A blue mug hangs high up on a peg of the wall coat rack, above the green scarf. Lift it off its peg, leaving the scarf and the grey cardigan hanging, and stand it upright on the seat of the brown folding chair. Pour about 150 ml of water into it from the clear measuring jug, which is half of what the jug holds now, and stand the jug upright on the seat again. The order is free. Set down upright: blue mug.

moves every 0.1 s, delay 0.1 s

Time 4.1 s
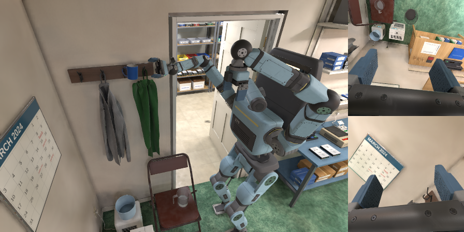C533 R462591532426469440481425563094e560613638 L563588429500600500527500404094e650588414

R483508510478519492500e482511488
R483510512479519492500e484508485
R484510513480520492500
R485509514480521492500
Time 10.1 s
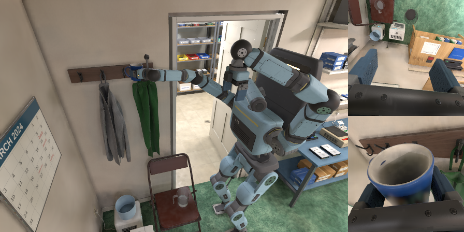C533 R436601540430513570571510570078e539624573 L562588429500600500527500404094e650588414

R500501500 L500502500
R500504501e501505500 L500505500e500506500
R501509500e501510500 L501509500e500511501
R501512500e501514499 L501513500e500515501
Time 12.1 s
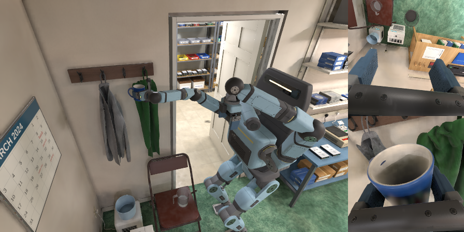C533 R436639540430513570571510570078e539659574 L562625429500600500527500404094e651623413

R501517500e501519500 L501518500e500519500
R501518500e501519500 L501518500e500519501
R501519500e500519501 L500520500e500520500
R501519500e500519500 L500520500e500520500
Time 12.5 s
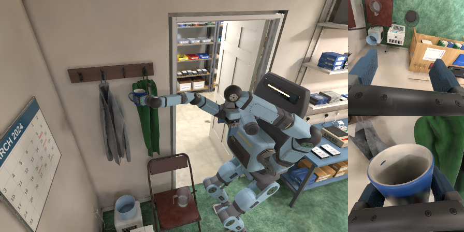C533 R436648540430513570571510570078e539668574 L563634429500600500527500404094e651632413

R500518500e500520499 L500519500e500520501
R500518500e500520499 L501519500e500520500
R501519500e500520500 L501520500e500520499
R501519500e500520501 L501520500e500520500
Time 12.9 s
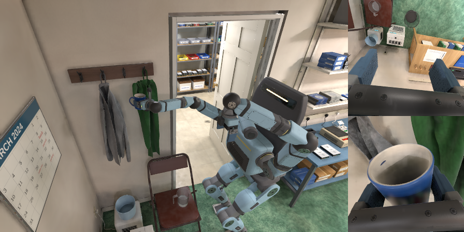C533 R436657540430513570571510570078e539677574 L562643429500600500527500404094e651641413

R500519500e500520500 L500519500e500520501
R500520500e500520500 L500520500e500520500
R501519500e501519500 L501519500e500520500
R501519500e501519500 L501520499e500520500
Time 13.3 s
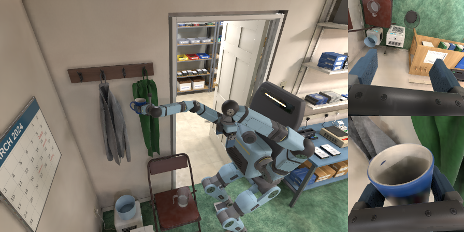C533 R436666540430513570571510570078e539686574 L562652429500600500527500404094e651650413

R501518500e500520500 L501520500e500520500
R500519500e500520500 L500520500e500520500
R500519500e500520499 L500518500e499519501
R501516499e501519498 L500516500e499519502
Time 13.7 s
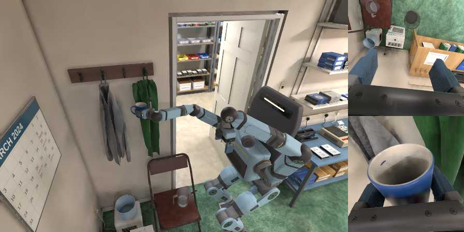C533 R436676540430513570571510570078e539697574 L562662429500600500527500404094e650661413

R501512500e502519496 L501514500e498519503
R501508500e501513498 L501510500e499514502
R501505500e500507500 L501505500e500507500
hold
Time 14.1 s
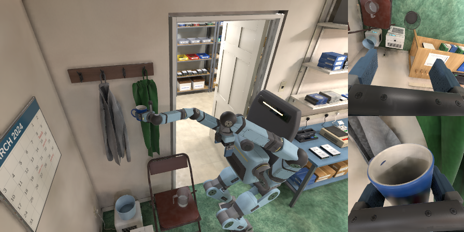C533 R437680540430513570571510570078e539703573 L562666429500600500527500404094e650666414

R500500500 L501501500
hold
hold
hold
R502506497500498499500
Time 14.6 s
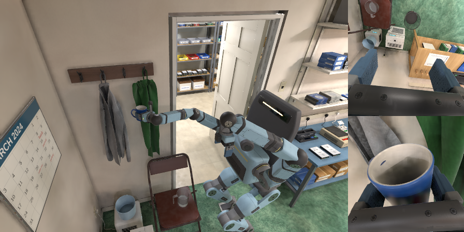C533 R436680540430513570571510570078e539703573 L562666428500600500527500404094e650667414

R504514492500496497500
R507527486501494495500
R509539480501491493500
R511549475501489491500e494504519
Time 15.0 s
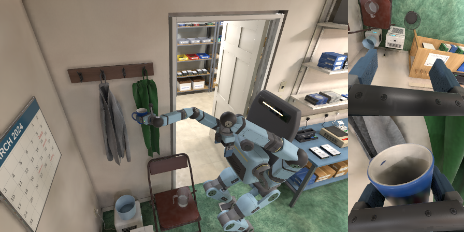C533 R438687537426516566567506574078e538703577 L563666429500600500527500404094e650667414

R513555472501487491500e494506517
R515558471501486492500e492510516
R516559472501486493500e491513515
R516559473501485494500e490514513
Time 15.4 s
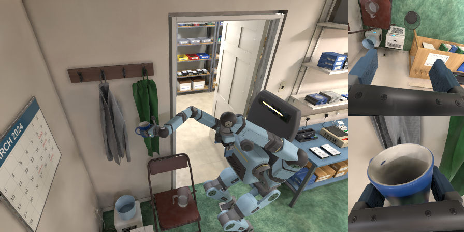C533 R444710525418525551552497585078e535706586 L563666428500600500527500404094e650667414

R517558474501485496500e490516511
R519558474501485498500e491516508
R521557474500486499500e491517505
R523556473500486499500e491518500
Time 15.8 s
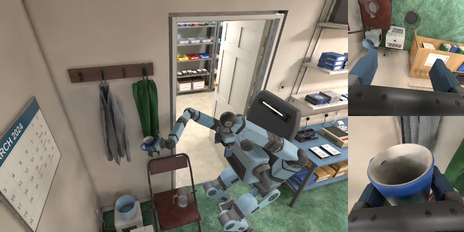C533 R451737513410529531531493595078e531712590 L562666429500600500527500404094e650667414

R524554472500487500500e491519495
R526553472499488499500e491520492
R527553472498490498500e492521488
R527553472498491498500e493521483
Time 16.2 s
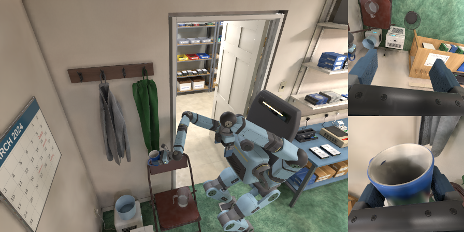C533 R462761501406531513511493599078e527721589 L562666429500600500527500404094e650667414

R528553472498493498500
R527553474497494498500
R526555476497495498500
R524556479497495499500
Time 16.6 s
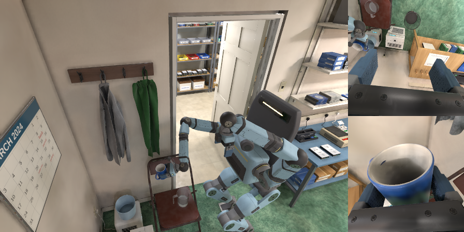C533 R474785488406534501500497600078e524732581 L562666428500600500527500404094e650667414

R523557481498496500500e497533476
R522559484498497501500e499534475
R521559486498497503500e501537474
R519560488499497504500e503539475
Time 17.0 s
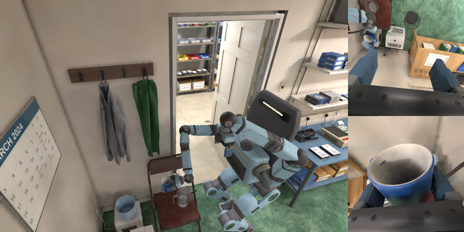C533 R486815479406533493493501600078e523752567 L563666428500600500527500404094e650667414

R518560490499497505500
R517560492499497505500
R516561493500497506500e508556487
R515561494500498506500e511564492
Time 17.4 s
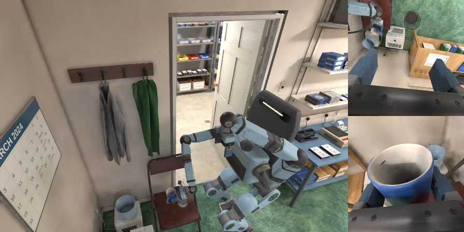C533 R492838475404527489489502599078e524766559 L562666428500600500527500404094e650667414

R513559495500498506500e515565496
R510555497500498505500e517562501
R507553499500499503500e519554499
R504551499e522550500
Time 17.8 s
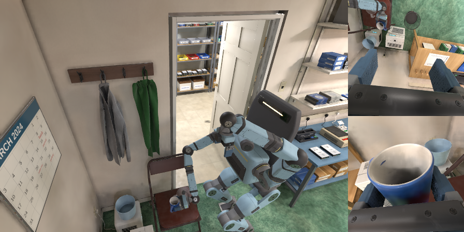C533 R498868472403518486486501599078e533800557 L562666428500600500527500404094e650667414

R501547500e522542498
R500544501e522535496
R500540501e523535497
R500536501e523531496
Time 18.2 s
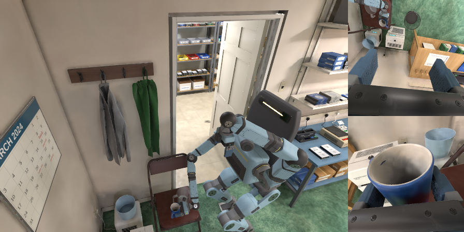C533 R499889472403517486486500599078e544818555 L562666429500600500527500404094e650667414

R499533501e523527495
R499527500e522524496
R500522501
R499515501
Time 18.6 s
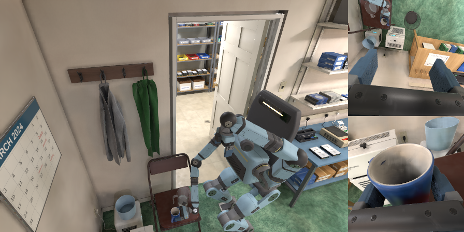C533 R499902472403517486486501599078e552827553 L562666428500600500527500404094e650667414

R499509500
R500504500
hold
hold
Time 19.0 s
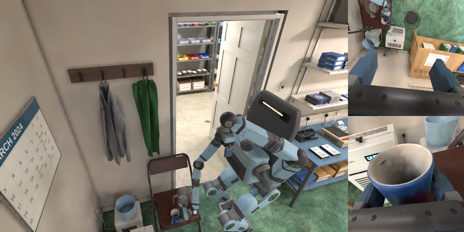C533 R499907472403517486485500599078e556830551 L562666428500600500527500404094e650667414

hold
hold
R499501500
R500503500
R501503500
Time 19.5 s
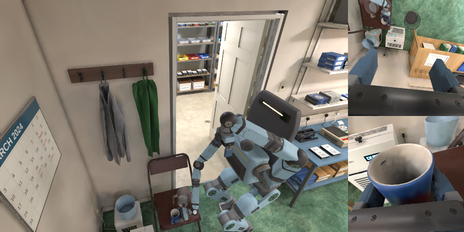C533 R499907472403517486486500599078e556830551 L562666429500600500527500404094e650667414

R500503500
R500503500
R501504500
R501505500
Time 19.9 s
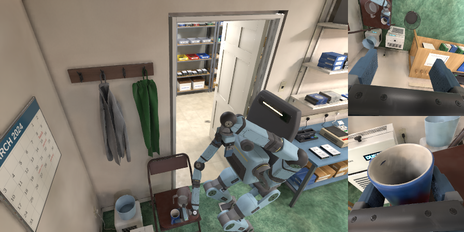C533 R499908472402516486486500599078e558831550 L563666429500600500527500404094e650667414

R500500500500500499500
hold
hold
hold
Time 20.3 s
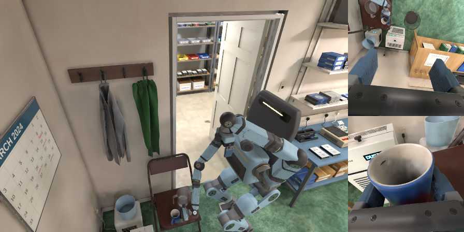C533 R499908472402517486486500599078e558831550 L562666428500600500527500404094e650667414

hold
hold
R500500500500500500516
hold
hold
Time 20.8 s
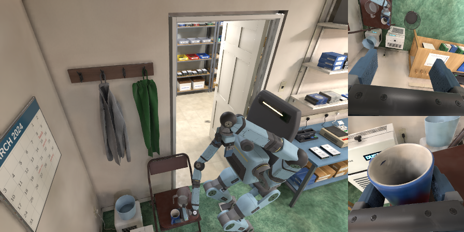C533 R499908472402517486486500599086e558831550 L563666429500600500527500404094e650667414

hold
R501499500
R503496500
R506492501
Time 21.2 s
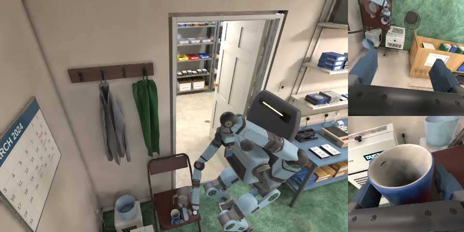C533 R500907472402517486486500599094e557831551 L563666429500600500527500404094e650667414

R509485501
R513477501500499499500
R517469499501498498500
R518464498501497498500
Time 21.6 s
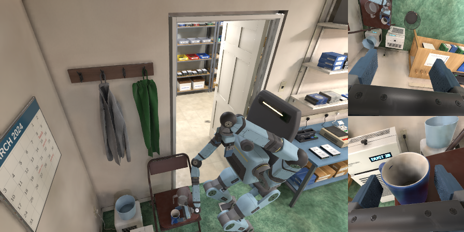C533 R506898473403519484484500599094e548826558 L563666429500600500527500404094e650667414

R516462494502494496500e475475515
R511464492503492493500e474471514
R503468491503490490500
R495474492503488487500
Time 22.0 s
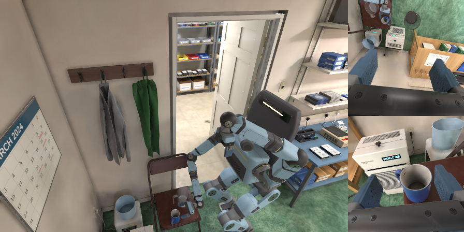C533 R511884470407527476475498597094e540817563 L563666428500600500527500404094e650667414

R486482497503489486500
R481488503503490485500
R479492509503490484500
R480494515503492484460
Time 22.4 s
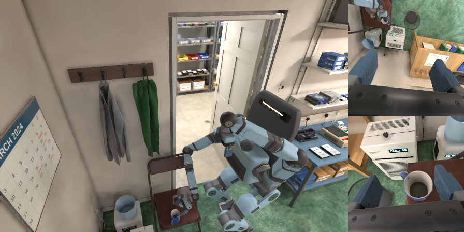C533 R503876471423551462457502590094e529803575 L563666428500600500527500404094e650667414

R482494523504494483460e485472528
R485494529505495483460e486470529
R489494533507497483465e488470528
R494495535508499483500e490470524
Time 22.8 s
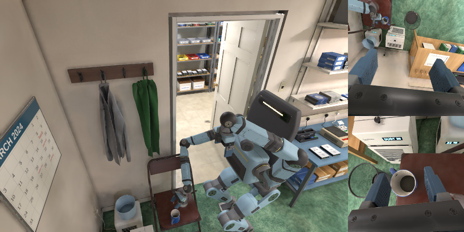C533 R497874481439569461452507588051e524794584 L563666429500600500527500404094e650666414

R497495535509501484500
R500497533511503484500
R502498529511504484500
R504500526510504485500
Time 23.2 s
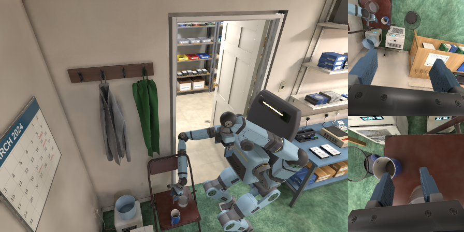C533 R497872497460588475457506590048e520780594 L563666429500600500527500404094e650666414

R505503523510505485500
R504505519510506484500
R504507514509506484500
R504510510508506484500
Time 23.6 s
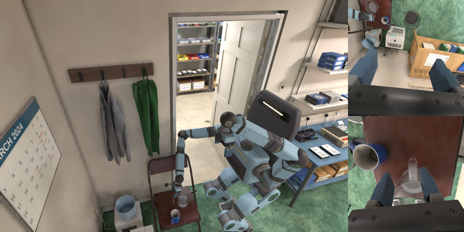C533 R499873505478597489464503593048e520777596 L563666429500600500527500404094e650666414

R503511507507506486500
R502510504505505489500
R502508501503504492500
R501505500502502495500
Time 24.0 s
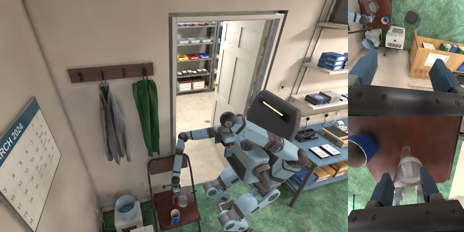C533 R500878508497600499472501596048e520781593 L563666429500600500527500404094e650666414

hold
hold
R500504501
R499509501500501500500
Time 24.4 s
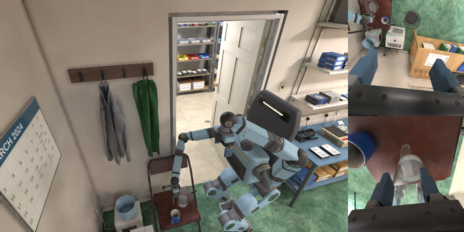C533 R500879507500600500473500596048e521783592 L563666429500600500527500404094e650666414

R499516501e501506494
R499521501e502510493
R500524500
R500524500
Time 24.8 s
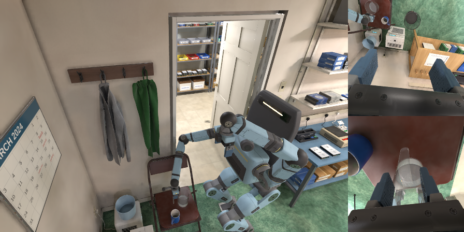C533 R500888508500600500474500597048e522788590 L563666428500600500527500404094e650667414

R499521500
R499517501
R500512500
R501507500
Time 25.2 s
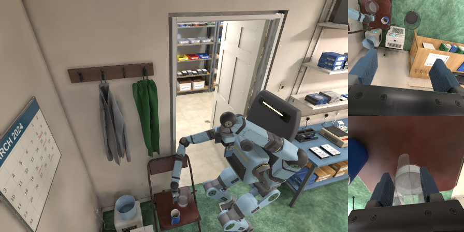C533 R500895508500600500474500597048e523793588 L563666429500600500527500404094e650667414

R500503500
hold
hold
R500500500500500500460
R500500500500500500460
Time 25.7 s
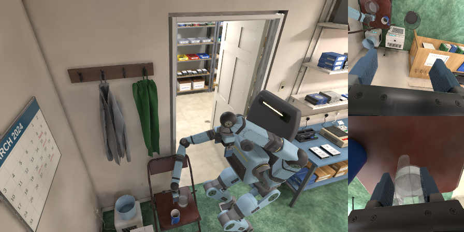C533 R500896508500600500474500597048e524794588 L563666429500600500527500404094e650667414

R500500500500500500460
R500500500500500500460
hold
hold
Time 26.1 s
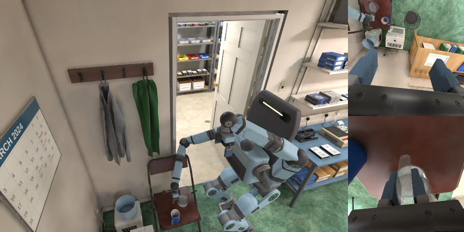C533 R500896508500600500474500597022e524794588 L563666429500600500527500404094e650667414

R500499500
R500498500
R500495500
R500491500
